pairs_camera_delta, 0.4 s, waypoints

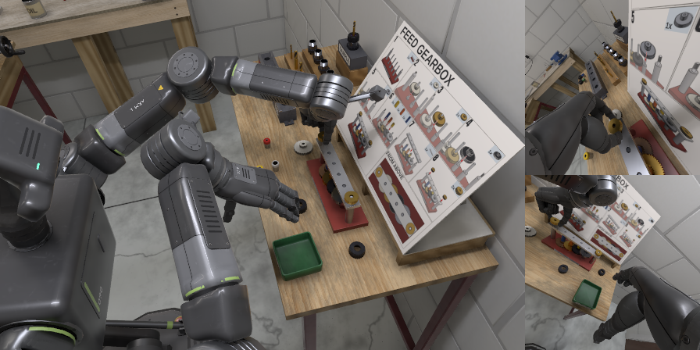R -6 66 711, 10 66 74, 98 -17 2, 96, tips 15 -12 123, 21 106 124, 4 106 125, -13 107 122, -28 104 102. L 152 -99 967, 10 66 74, 14 73 -67, 13, tips 15 -27 124, 15 -66 125, 6 -45 63, -10 -43 56, -22 -41 51. Base. Camera 782, -10 -66 -74

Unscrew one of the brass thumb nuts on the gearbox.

R: position x=+0 y=+0 z=+0 rotation rx=+0.1 ry=+0.0 rz=+0.0 | L: position x=-1 y=+0 z=-1 rotation rx=+0.9 ry=+6.2 rz=+7.1 grip=+5 thumb thumb_x=+0 thumb_y=+3 thumb_z=+0 index index_x=+0 index_y=-3 index_z=+0 middle middle_x=+0 middle_y=+0 middle_z=+1 ring ring_x=+0 ring_y=+0 ring_z=-1 little little_x=+0 little_y=+0 little_z=+0
